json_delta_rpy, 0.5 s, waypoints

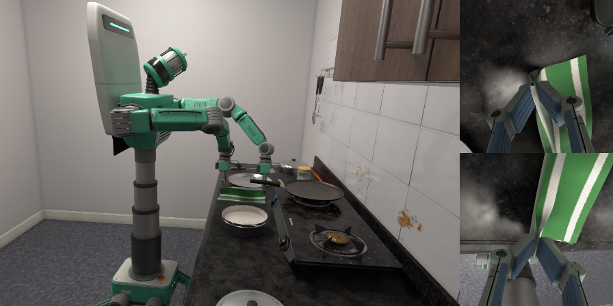R 403 83 50, 0 -27 -96, -1 -96 27, 4. L 625 83 50, 0 -27 -96, 0 -96 27, 4. Base. Camera 535 -1476 612, -6 97 -23, 100 8 5

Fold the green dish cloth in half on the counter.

{"right": {"position": {"x": 0.1, "y": 35.0, "z": -31.8}, "rotation": {"roll": -0.1, "pitch": -0.4, "yaw": 0.1}, "grip": 0.14}, "left": {"position": {"x": -0.5, "y": 35.1, "z": -31.9}, "rotation": {"roll": -0.7, "pitch": 0.2, "yaw": 0.5}, "grip": 0.14}, "base": {"forward": 0.0, "left": -0.4, "turn_left": 0.1}}
